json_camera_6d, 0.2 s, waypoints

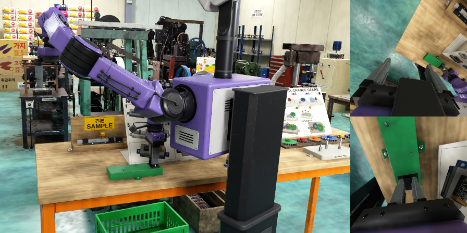R -86 176 1442, -5 97 23, -38 -23 90, 21. L -423 -120 1254, -5 97 23, 73 -12 67, 94. Base. Camera 559, 5 -97 -23
{"right": {"position": [-0.086, 0.176, 1.442], "rotation": [-0.925, 0.039, -0.379, -0.377, -0.233, 0.896], "gripper": 0.021}, "left": {"position": [-0.423, -0.120, 1.254], "rotation": [-0.679, -0.199, 0.707, 0.733, -0.123, 0.669], "gripper": 0.094}, "base": [0.000, 0.000, 0.000]}

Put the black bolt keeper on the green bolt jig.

{"right": {"position": [-0.086, 0.176, 1.442], "rotation": [-0.925, 0.044, -0.377, -0.377, -0.230, 0.897], "gripper": 0.038}, "left": {"position": [-0.422, -0.119, 1.254], "rotation": [-0.679, -0.199, 0.707, 0.733, -0.122, 0.670], "gripper": 0.094}, "base": [0.001, 0.000, 0.000]}
